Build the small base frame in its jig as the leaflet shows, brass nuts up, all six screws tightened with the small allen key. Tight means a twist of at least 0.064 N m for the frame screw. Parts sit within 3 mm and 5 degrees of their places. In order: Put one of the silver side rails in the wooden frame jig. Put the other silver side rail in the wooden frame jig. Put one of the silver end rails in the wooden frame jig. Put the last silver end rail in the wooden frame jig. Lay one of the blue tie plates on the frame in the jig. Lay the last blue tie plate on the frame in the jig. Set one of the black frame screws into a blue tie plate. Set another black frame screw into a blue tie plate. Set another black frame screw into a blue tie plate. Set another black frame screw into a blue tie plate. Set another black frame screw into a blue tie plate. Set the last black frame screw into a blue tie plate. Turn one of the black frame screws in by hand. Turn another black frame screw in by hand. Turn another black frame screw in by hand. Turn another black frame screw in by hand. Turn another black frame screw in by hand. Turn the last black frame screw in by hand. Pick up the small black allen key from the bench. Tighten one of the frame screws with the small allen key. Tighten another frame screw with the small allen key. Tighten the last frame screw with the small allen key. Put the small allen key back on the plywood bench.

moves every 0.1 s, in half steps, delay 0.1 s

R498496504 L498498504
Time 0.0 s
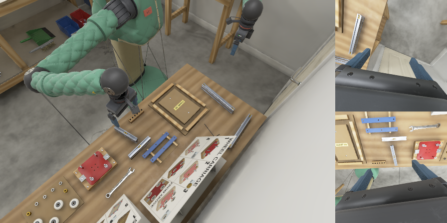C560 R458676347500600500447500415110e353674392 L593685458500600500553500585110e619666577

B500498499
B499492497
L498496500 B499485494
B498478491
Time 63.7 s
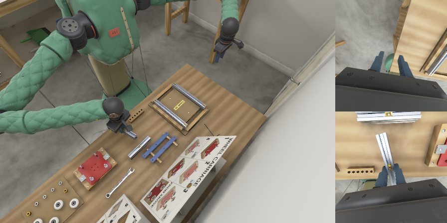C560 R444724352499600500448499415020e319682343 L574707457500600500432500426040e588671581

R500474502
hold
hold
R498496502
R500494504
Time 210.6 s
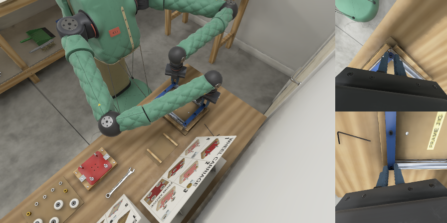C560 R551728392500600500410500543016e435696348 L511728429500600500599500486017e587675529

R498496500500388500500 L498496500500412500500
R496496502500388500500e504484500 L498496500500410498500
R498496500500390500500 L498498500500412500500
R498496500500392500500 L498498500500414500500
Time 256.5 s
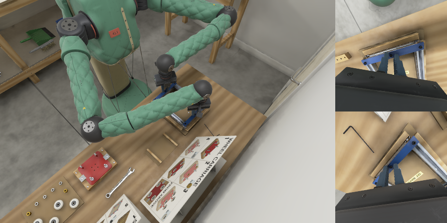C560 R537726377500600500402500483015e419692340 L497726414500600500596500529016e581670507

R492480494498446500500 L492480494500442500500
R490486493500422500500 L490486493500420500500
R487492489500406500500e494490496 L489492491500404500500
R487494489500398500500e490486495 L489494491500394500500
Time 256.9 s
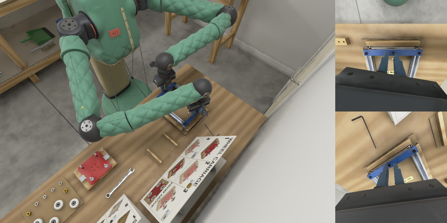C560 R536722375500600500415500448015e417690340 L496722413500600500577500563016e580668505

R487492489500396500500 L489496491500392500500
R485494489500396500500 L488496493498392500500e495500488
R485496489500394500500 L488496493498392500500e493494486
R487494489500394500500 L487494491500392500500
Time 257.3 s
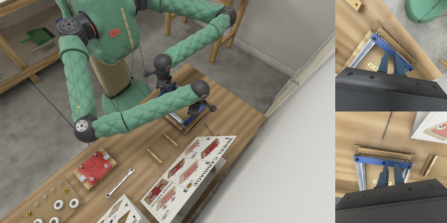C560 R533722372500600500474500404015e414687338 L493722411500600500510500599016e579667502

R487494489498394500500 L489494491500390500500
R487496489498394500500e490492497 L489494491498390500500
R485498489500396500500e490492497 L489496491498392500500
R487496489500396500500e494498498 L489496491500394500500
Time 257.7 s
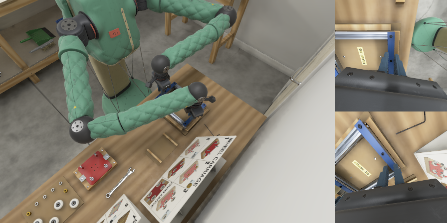C560 R531721369500600500549500413015e410685337 L491721408500600500436500577016e577665499

R487498489500394500500e494500498 L489498491500392500500
R487500489498396500500e494500498 L487498491500392500500
R487500489498394500500e494500498 L487500491500390500500
R487500489500392500500e494500498 L487500491500390500500
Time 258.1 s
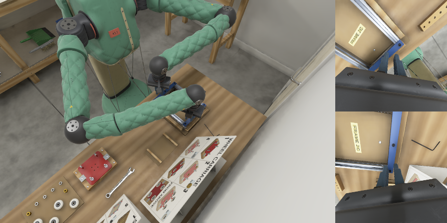C560 R528721366500600500595500470015e407683336 L489721406500600500400500510016e576664496

R487498489500394500500e494498498 L489498491498392500500
R487500489500404500500 L489498491498394500500
R487500491500412500500 L489498491500392500500
R492502494500434500500 L490500493500392500500
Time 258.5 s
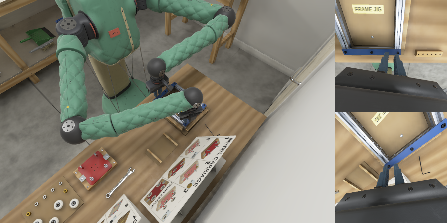C560 R525722363500600500590500544015e403682335 L486722403500600500424500435016e574662493

R494504496498454500500 L488500493500392500500
R498504500498478500500 L490500493500400500500
R500504502500492500500 L492500492500410500500
R500502504 L494502494500428500500e493500488
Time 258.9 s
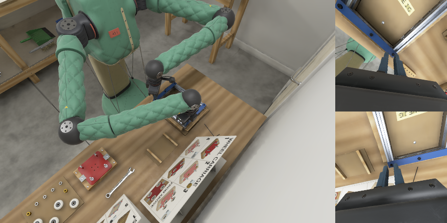C560 R524723362500600500568500573015e402683334 L484722401500600500490500401016e572662490

L494504496500450500500
R500498504 L496504500500474500500
L498504502
L500504504
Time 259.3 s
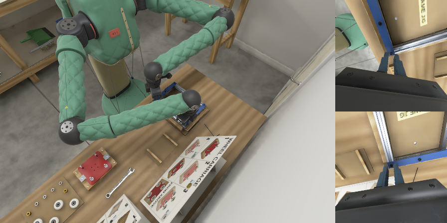C560 R524724362500600500568500574015e402683334 L483723399500600500529500404016e571661488

hold
hold
R498496502
hold
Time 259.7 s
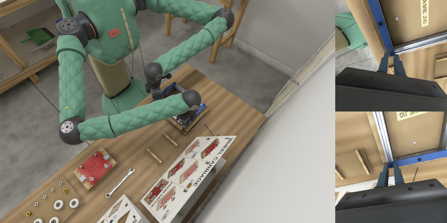C560 R524724362500600500568500573015e402683334 L483724399500600500529500404016e571661488

hold
hold
L500498502
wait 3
R500500504500506500500 L500500504500494500500
R500504504500512500500 L502504504500488500500
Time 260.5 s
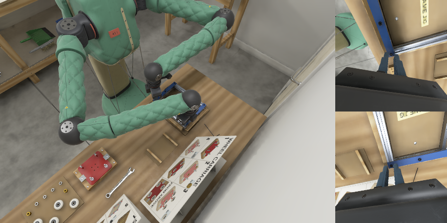C560 R524724362500600500568500573015e402683334 L483724399500600500529500404016e571662488

R500508504 L502508502
R500508504 L500508502
R500506502 L498506504
R500502502 L498504504
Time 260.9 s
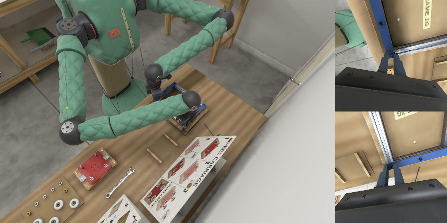C560 R524726362500600500572500570015e402685334 L483726399500600500534500406016e571663489

hold
hold
R500496504500500500491 L500498502500500500491
hold
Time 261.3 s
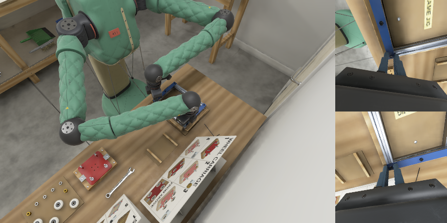C560 R524727362500600500572500570015e402685334 L483727399500600500534500406016e571663488

hold
L500496504
R498496502498500500497
L500496502498500500497
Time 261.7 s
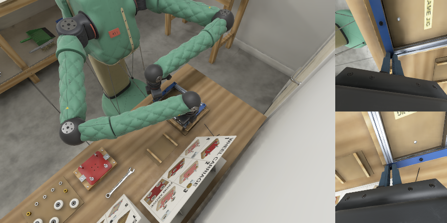C560 R524727362500600500572500570007e402685335 L483727399500600500534500406008e571663488

hold
hold
R500496504500538500500e506502502 L500496502500542500500
R500498504500576500500 L500496502500586500500
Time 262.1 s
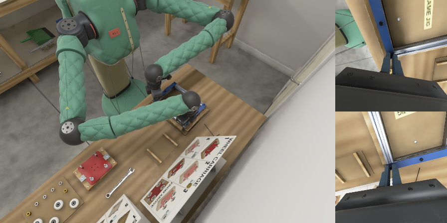C560 R524727362500600500573500568007e402685334 L483727399500600500532500405007e572663489

R500498504500592500500 L500496502500608500500
R498498504500592500500 L500496504500608500500
R498498504500592500500e510510503 L498496502500608500500
R500498504500592500500 L498496502498608500500
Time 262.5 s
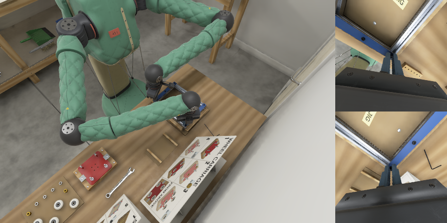C560 R524727362500600500600500508007e402686335 L484727399500600500457500410007e572665489

R500498504500592500500 L500496502498606500500
R500498504500592500500 L500496504500606500500e498506496
R500498502500594500500 L500496504500610500500
R500498502500594500500 L500496502498610500500
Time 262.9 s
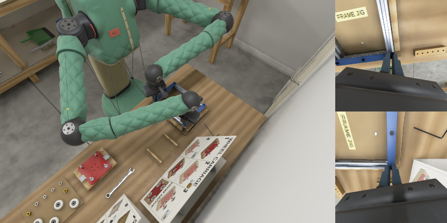C560 R524727362500600500583500445007e402687335 L483727399500600500406500466007e572665489

R500498502500592500500e506512502 L500498504498608500500
R500498502500590500500 L500496504500606500500e500508500
R500498502500594500500 L500496504500608500500
R500498502500594500500 L500496504500608498500
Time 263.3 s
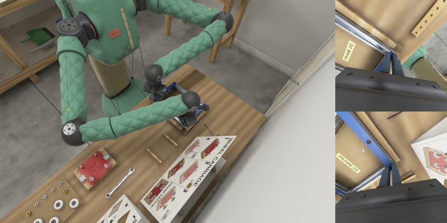C560 R524727362500600500530500405007e402688335 L483727399500600500410500544007e572666489

R500498502500590500500e506508504 L500496504500606498500
R500498502500592500500 L500496504500608500500
R500498502500594500500 L500496502500610500500
R500498502500592500500 L500498502500608500500
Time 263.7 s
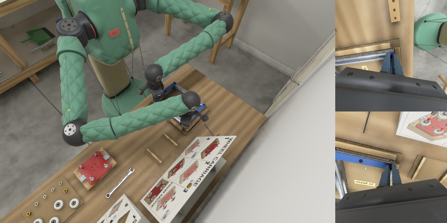C560 R524727362500600500464500407007e402690335 L483727399500600500467500594007e572666489

R500498502498592500500 L500498502500608500500
R500498502498592500500e508510504 L500496502500606500500
R500498502500594498500 L500496502500608498500
R500498502500592498500 L500496502500606498500e498500496
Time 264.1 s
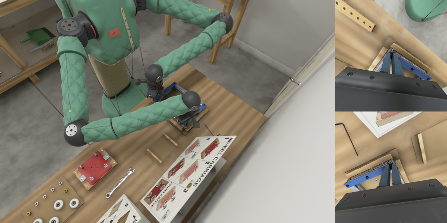C560 R524727362500600500414500449007e403692336 L483727399499600500543500590007e572668489

R500498502500592500500 L500496502500608500500
R500498502500590500500e510514505 L500496502500606500500
R500498502500594500500 L500496502500610500500
R500498502500594500500 L500496502498608500500
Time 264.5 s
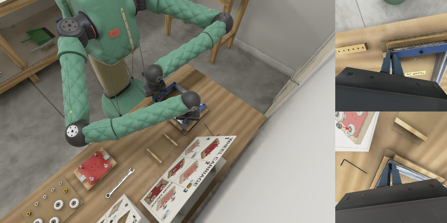C560 R524727362500600500401500514007e403695336 L483727399500600500594500533007e572667488

R500498502500592500500e512514505 L500498502498606500500
R500498502498584500500 L500496502500600500500
R500498502498554500500 L500496502500564500500
R500498502500522500509 L500496502500524500509
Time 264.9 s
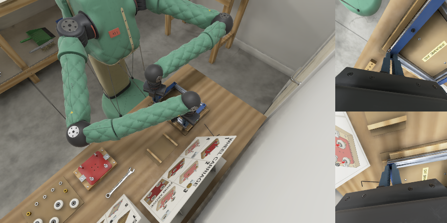C560 R524727362500600500428500570007e403697337 L483727399500600500592500461007e572668489

hold
hold
hold
R498494504498492500500 L498496504498494500500
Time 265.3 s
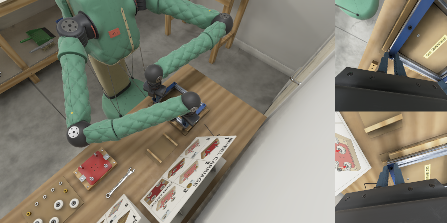C560 R524728362500600500431500573016e403697337 L484727399500600500591500458016e572668488

R498494504498454500500 L498498504500456500500
R500496504500414500500 L500498504500414500500
R500496502500394500500e504490500 L500498502500392500500e496500500
R500496502500390500500 L500496502500390500500
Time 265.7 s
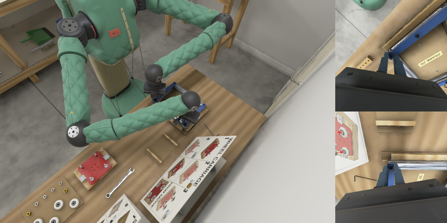C560 R524727362500600500408500539016e403696336 L484727400500600500600500498016e572669489

R500496502500388500500 L498496502500390500500
R500498504500388500500e506492500 L498498504500390500500
R500496504500392500500 L500498502500392500500
R498496502500388500500 L500496502500388500500
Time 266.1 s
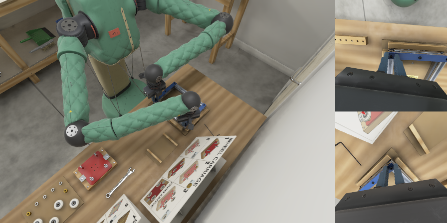C560 R524727362500600500408500461016e403693336 L483727399500600500572500570016e572667489

R498498502500390500500e504492500 L500496504500390500500
R500496502500390500500 L498498504500390500500
R500494502500390500500 L500498502500388500500e500498500
R500498504500388500500 L500498502500388500500
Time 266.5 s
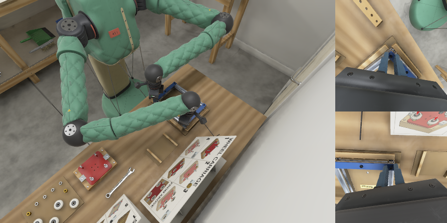C560 R524727362500600500464500407016e402691335 L483727399500600500500500600016e572667489

R498498504498388500500e508494502 L500496502500388500500
R500496504498390500500 L498496504500392500500
R500494502500388500500 L498496504500388498500
R500498504500390500500e504494500 L500500504500390498500
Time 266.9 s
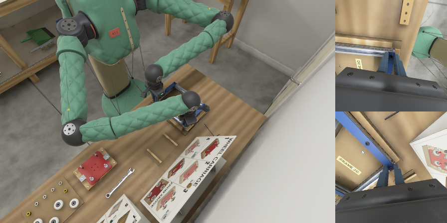C560 R524727362500600500544500410016e402689335 L483727399500600500427499568016e572665489

R500496502500392500500 L500498502498390500500
R500496502498390500500 L500496502498390500500
R500496504500388500500 L500496502500388500500
R498498504500388500500e508496502 L498496502500388500500
